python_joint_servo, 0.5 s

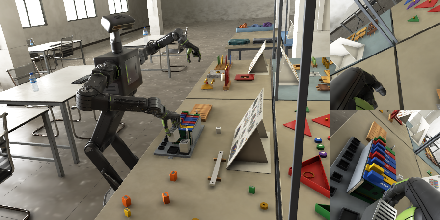R joints 70 77 -84 103 120 -49 -69, 424 -294 139, 12 8 -99, 24 97 11, 44, tips 15 18 124, 23 77 125, 6 77 125, -10 42 56, -22 42 51. L joints 97 96 -72 121 76 -84 44, 379 449 336, 0 -1 -100, -94 -34 0, 35, tips 15 -12 124, 15 -81 126, 6 -43 74, -10 -41 66, -22 -39 59. Torso joints 461. Base. Camera 855 -1504 756, -33 87 -36, 94 32 -10
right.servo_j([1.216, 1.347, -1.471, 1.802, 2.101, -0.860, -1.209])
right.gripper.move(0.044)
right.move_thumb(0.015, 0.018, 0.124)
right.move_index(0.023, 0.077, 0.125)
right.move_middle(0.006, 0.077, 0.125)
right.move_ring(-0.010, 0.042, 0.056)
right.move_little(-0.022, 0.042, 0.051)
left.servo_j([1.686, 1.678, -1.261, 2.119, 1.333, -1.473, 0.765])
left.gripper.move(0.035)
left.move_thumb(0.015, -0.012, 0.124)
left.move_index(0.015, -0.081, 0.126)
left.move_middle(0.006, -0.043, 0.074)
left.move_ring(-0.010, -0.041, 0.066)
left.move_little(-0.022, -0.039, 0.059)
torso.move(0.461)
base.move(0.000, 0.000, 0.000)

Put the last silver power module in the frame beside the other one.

right.servo_j([1.117, 1.262, -1.467, 1.698, 2.190, -0.952, -1.538])
right.gripper.move(0.029)
right.move_thumb(0.016, 0.047, 0.116)
right.move_index(0.023, 0.062, 0.122)
right.move_middle(0.005, 0.063, 0.121)
right.move_little(-0.021, 0.041, 0.051)
left.servo_j([1.686, 1.680, -1.261, 2.121, 1.334, -1.472, 0.765])
left.move_little(-0.021, -0.038, 0.059)
